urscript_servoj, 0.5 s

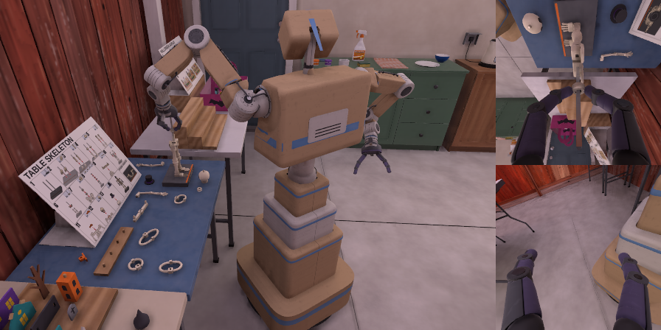R joints -37 81 -29 118 -63 14 71, -112 -325 54, -65 56 -51, 74 62 -26, 126, tips 0 -74 146, 0 74 147. L joints 137 8 116 112 68 16 35, 379 448 262, 37 -23 -90, 53 85 0, 16, tips 0 17 146, 0 -16 146. Torso joints 437. Base. Camera -928 819 881, 74 -43 -53, -51 -86 -1
servoj([-0.6512, 1.4066, -0.5085, 2.0606, -1.0926, 0.2443, 1.2399]) # right
rq_move(0) # right
set_thumb([0.000, -0.074, 0.146]) # right
set_index([0.000, 0.074, 0.147]) # right
servoj([2.3857, 0.1372, 2.0169, 1.9632, 1.1922, 0.2760, 0.6142]) # left
rq_move(222) # left
set_thumb([0.000, 0.017, 0.146]) # left
set_index([0.000, -0.016, 0.146]) # left
set_torso([0.437])
set_base([0.000, 0.000, 0.0000])

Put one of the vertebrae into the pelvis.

servoj([2.2954, 0.1861, 2.0859, 1.9746, 1.1484, 0.1697, 0.5532]) # left
rq_move(253) # left
set_thumb([0.000, 0.012, 0.144]) # left
set_index([0.000, -0.009, 0.144]) # left
set_base([0.000, 0.000, 0.0004])
